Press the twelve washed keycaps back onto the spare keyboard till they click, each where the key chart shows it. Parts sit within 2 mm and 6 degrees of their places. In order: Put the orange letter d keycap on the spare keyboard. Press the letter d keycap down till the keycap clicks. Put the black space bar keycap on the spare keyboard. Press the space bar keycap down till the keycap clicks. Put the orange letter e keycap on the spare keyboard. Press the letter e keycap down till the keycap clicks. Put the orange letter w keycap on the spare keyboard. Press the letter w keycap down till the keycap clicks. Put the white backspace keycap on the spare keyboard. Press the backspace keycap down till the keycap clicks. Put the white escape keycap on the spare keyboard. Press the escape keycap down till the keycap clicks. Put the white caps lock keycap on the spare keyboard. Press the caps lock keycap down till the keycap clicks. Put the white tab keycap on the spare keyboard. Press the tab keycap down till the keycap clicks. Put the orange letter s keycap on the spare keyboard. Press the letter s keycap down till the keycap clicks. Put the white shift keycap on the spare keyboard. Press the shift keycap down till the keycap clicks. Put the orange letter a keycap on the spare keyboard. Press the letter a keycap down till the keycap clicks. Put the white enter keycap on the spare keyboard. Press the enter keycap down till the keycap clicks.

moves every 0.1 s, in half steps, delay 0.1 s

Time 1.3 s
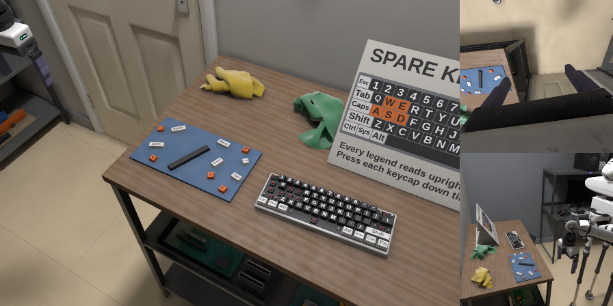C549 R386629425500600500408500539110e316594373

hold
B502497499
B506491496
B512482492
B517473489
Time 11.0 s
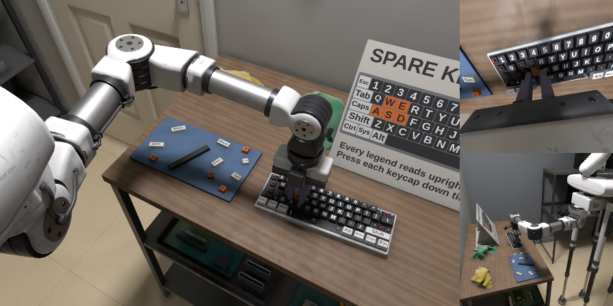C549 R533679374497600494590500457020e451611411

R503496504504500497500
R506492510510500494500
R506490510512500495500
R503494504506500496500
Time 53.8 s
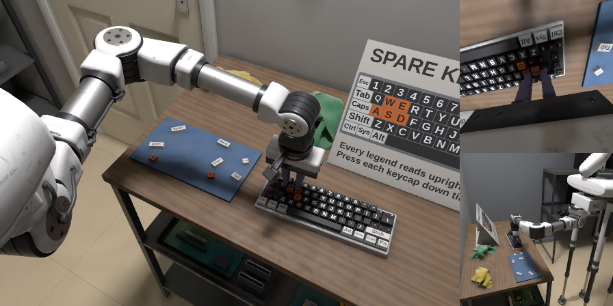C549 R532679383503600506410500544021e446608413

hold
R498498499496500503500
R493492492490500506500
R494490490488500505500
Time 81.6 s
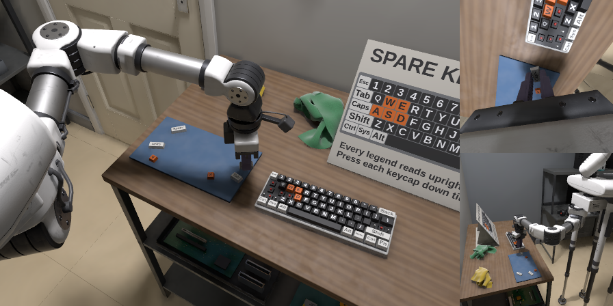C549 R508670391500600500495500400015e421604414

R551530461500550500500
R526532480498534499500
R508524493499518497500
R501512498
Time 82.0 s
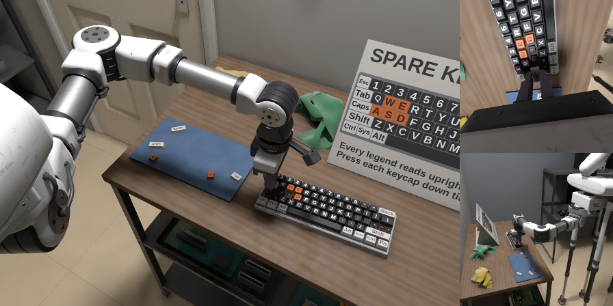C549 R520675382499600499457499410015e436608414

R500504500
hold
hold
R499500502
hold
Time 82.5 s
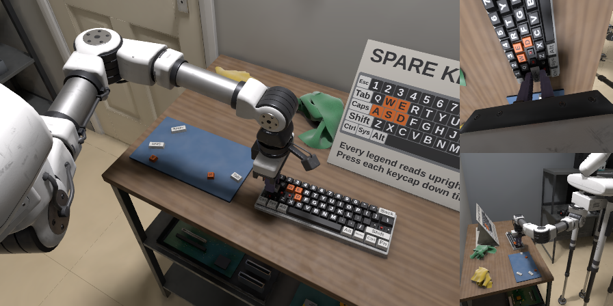C549 R520677382500600500455500411015e436609414

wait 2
R498502499
R497506501
R497508501
R498510499
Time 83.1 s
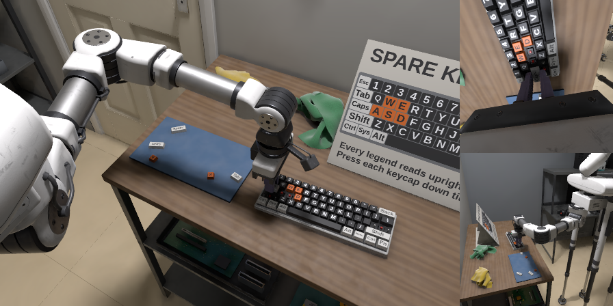C549 R520678382500600500455500411015e435609414

hold
R500502500
hold
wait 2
R500500500500500500505
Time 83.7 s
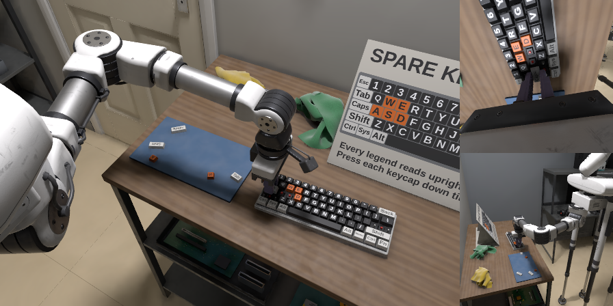C549 R520679382500600500455500411015e435610414

hold
hold
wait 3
R500498500
R501492503
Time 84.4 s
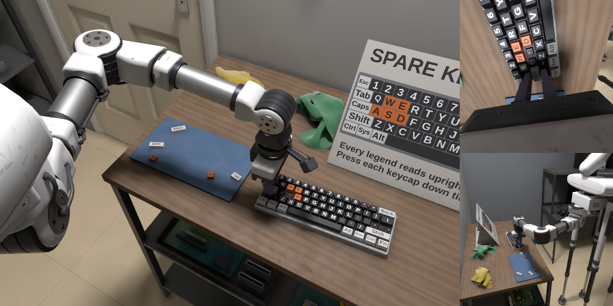C549 R520679382500600500455500411020e435610414

R501490503500500500480
hold
hold
hold
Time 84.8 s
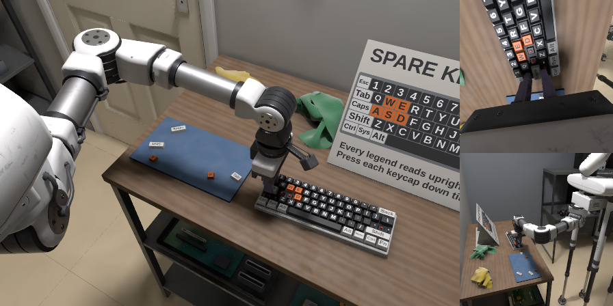C549 R520677383500600500455500411017e435609414

hold
hold
R500504500
R500508500
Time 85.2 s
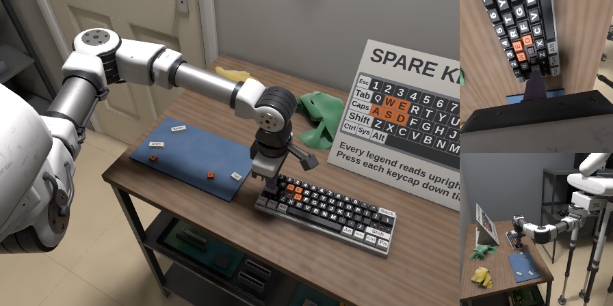C549 R520678383500600500455500411000e435609414

R500512500
R500514500
R500514500
R500518500
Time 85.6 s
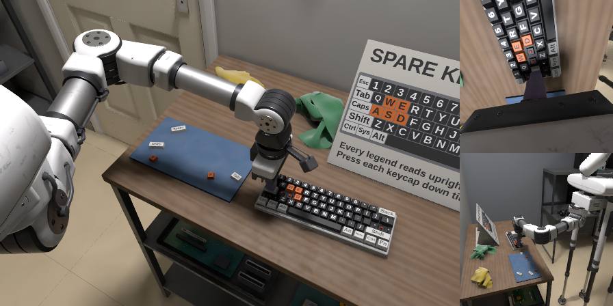C549 R520679383501600500455500411000e435610414

hold
hold
R500502500
R495484502499500502522
R476466512501508503500
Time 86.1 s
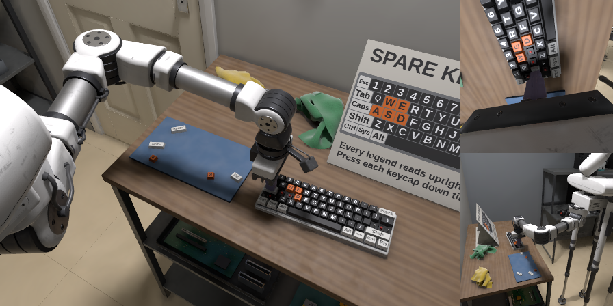C549 R520679383500600500455500411000e435610414

R452456527503518504500
R425476547504526506500
R408504557505530507500
R426526545504526506500
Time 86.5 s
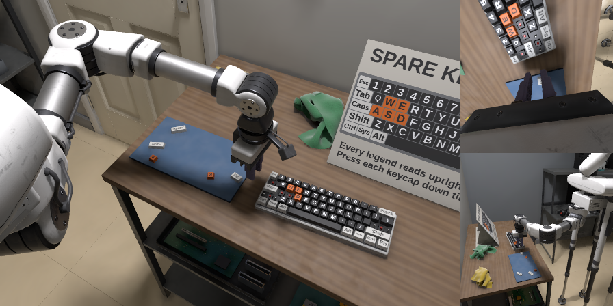C549 R507673390497600502443500418022e426604414

R455536527502518505500
R483530512501510503500
R496518504
hold
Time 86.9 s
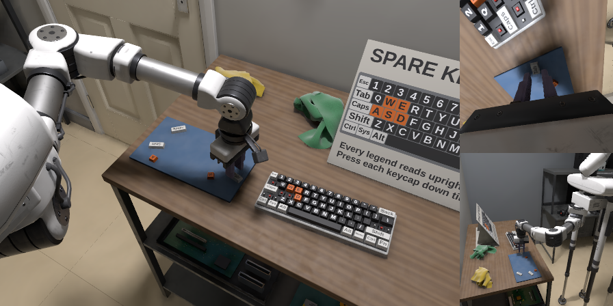C549 R499679395495600504433499425022e415605414

hold
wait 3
R498508499
R498516499
R500518500
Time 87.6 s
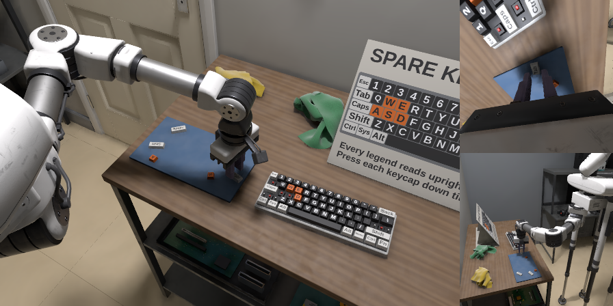C549 R499680395495600504434499425022e415606414

R502514501500502500496
R502510501e499512502
R500506500
hold
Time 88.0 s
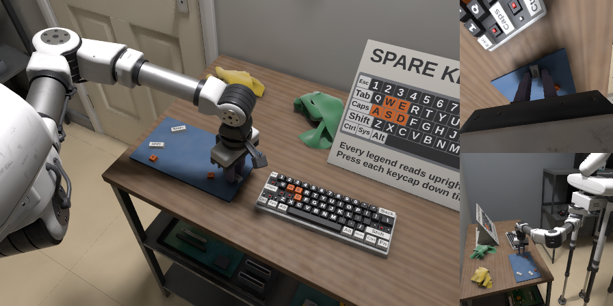C549 R499683395495600504433499426019e415608414

hold
R500500500500500500495
hold
hold
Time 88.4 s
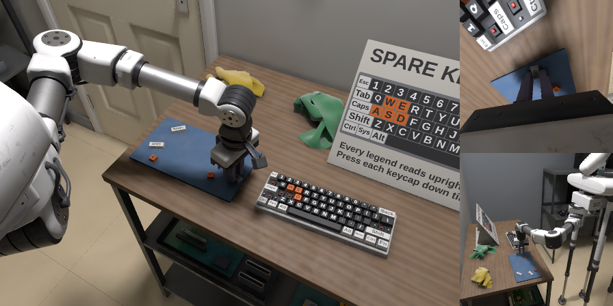C549 R499683395495600504433499426015e415608414

hold
R500490500
R504478500500498500500
R521462495500490500500
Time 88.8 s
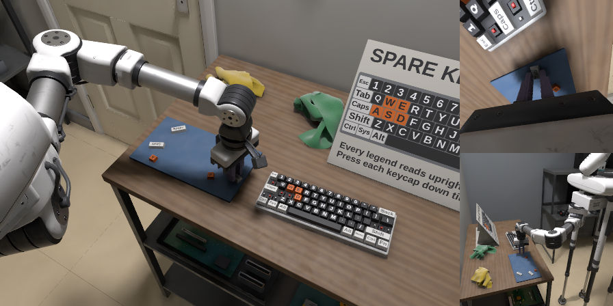C549 R499682395495600504433499426015e415608414

R543452486500480500500
R574460473500470500500
R597478464500466500500
R582504467500470500500
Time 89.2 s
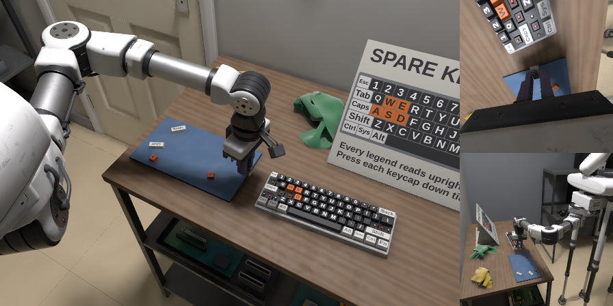C549 R508674392494600503444499417015e425604415

R549522478500480500500
R521524490501490498500
R506514496
R500506500
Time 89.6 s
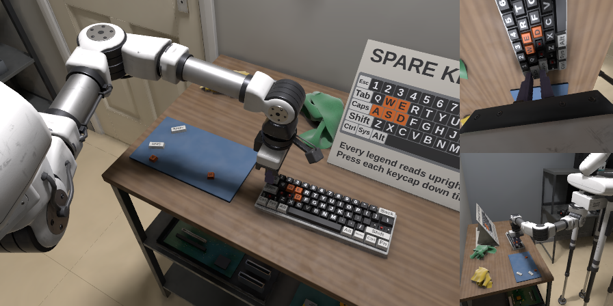C549 R520676387494600502458499409015e439606414

R500502500500500500500
hold
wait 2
R499504502500504500500
R500506504500506500500
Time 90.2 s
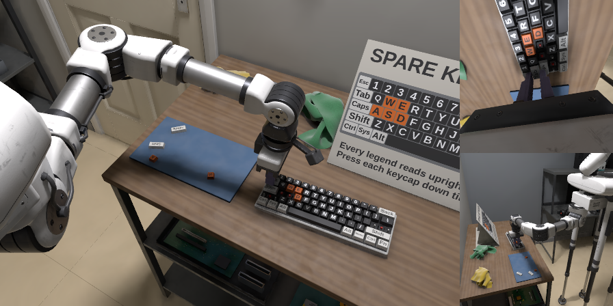C549 R520677387494600502458500409015e439607414

R500508504
R499508502
hold
hold
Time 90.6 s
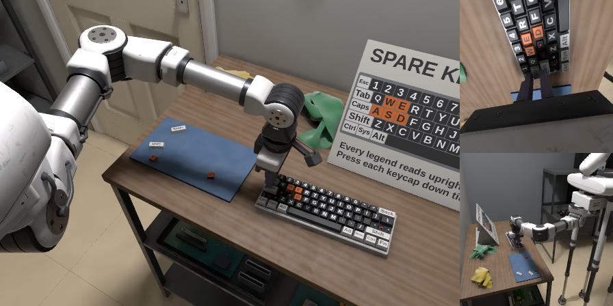C549 R520679388494600502456499410015e438607414

hold
hold
hold
R500500500500500500505
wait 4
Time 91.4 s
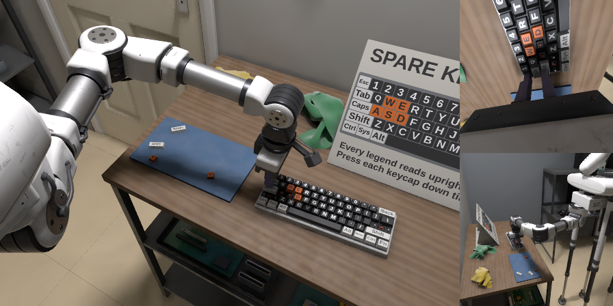C549 R520679388494600502456500410020e438607414

hold
R504498497499500497500
R507492495496500491500
R507490495495500488480
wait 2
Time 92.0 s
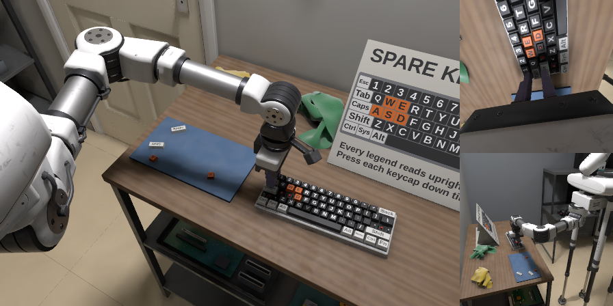C549 R521678387499600500456500410020e436608414

hold
hold
hold
hold
